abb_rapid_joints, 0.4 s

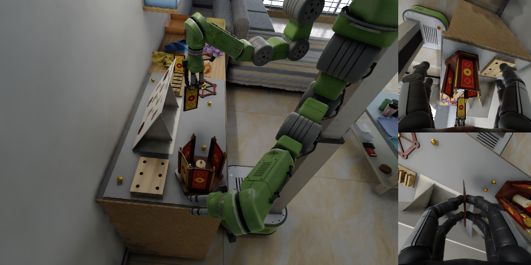R joints -20 -12 86 44 104 165 7, 480 -54 1082, 0 -1 -100, -46 89 -1, 0, tips 18 -6 145, 18 7 146, -18 6 146, -18 -6 146. L joints 53 -10 81 27 137 158 -100, 383 436 1005, 11 -48 -87, 97 23 0, 126, tips 18 74 147, 18 -74 147, -18 -74 147, -18 74 147. Torso joints 812. Base. Camera 475 736 1645, -4 -68 -74, -100 -3 8
T_ROB_R: MoveAbsJ [-19.9,-11.6,85.7,44.2,104.2,165.0,7.1], vmax, fine, tool0;
T_ROB_R: g_MoveTo 0.0;
T_ROB_R: Set_thumb [18.5,-5.9,145.4];
T_ROB_R: Set_index [18.4,6.9,145.9];
T_ROB_R: Set_middle [-18.4,6.5,146.0];
T_ROB_R: Set_ring [-18.4,-6.4,145.5];
T_ROB_L: MoveAbsJ [52.8,-9.5,81.4,26.9,136.7,157.8,-100.1], vmax, fine, tool0;
T_ROB_L: g_MoveTo 126.1;
T_ROB_L: Set_thumb [18.4,74.1,146.9];
T_ROB_L: Set_index [18.4,-74.3,146.8];
T_ROB_L: Set_middle [-18.4,-74.3,146.9];
T_ROB_L: Set_ring [-18.4,74.1,146.7];
Set_torso [811.6];
Set_base [0.0,0.0,0.0];

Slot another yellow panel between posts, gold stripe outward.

T_ROB_R: MoveAbsJ [-30.1,1.5,86.2,30.7,104.4,165.1,6.6], vmax, fine, tool0;
T_ROB_R: Set_thumb [17.9,23.7,124.5];
T_ROB_R: Set_index [18.4,-34.7,112.5];
T_ROB_R: Set_middle [-18.4,-35.4,112.3];
T_ROB_R: Set_ring [-18.4,34.5,112.7];
T_ROB_L: MoveAbsJ [52.8,-9.6,81.6,26.8,136.7,157.9,-100.2], vmax, fine, tool0;
T_ROB_L: Set_thumb [18.4,74.0,146.9];
T_ROB_L: Set_index [18.4,-74.2,146.9];
T_ROB_L: Set_middle [-18.4,-74.2,147.0];
T_ROB_L: Set_ring [-18.4,73.7,146.9];
Set_base [0.1,-0.1,0.0];
